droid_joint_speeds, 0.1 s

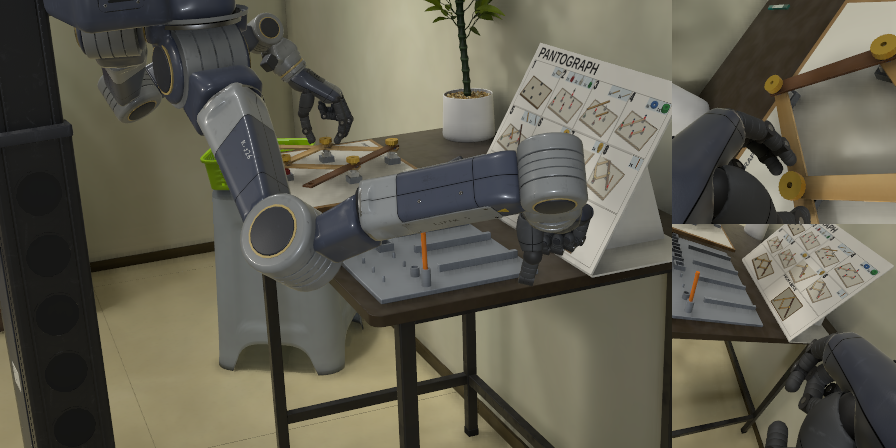R joints 87 59 -44 58 93 -109 -73, 359 -522 135, 6 30 -95, 70 67 26, 16, tips 18 25 107, 17 69 107, 6 43 74, -10 40 66, -22 39 60. L joints 68 59 -62 66 76 -74 -47, 538 429 65, 0 1 -100, -84 54 1, 37, tips 16 -21 124, 24 -72 125, 6 -73 126, -10 -40 65, -22 -40 59. Torso joints 501. Base. Camera -366 -1539 629, 40 86 -33, 90 -44 -6

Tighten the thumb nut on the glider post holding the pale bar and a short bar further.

[0.00, 0.00, 0.00, 0.01, 0.00, 0.00, 0.00, 0.83, 0.000, 0.000, 0.000, 0.000, 0.000, 0.000, 0.000, 0.000, 0.000, 0.000, 0.000, 0.000, 0.000, 0.000, 0.000, 0.20, -0.32, -0.20, 0.84, -1.51, 0.25, 2.53, 0.62, 0.000, 0.000, 0.000, 0.000, 0.000, 0.000, 0.000, 0.000, 0.000, 0.000, 0.000, 0.000, 0.002, 0.005, 0.011, 0.000, 0.000, 0.000, 0.00]
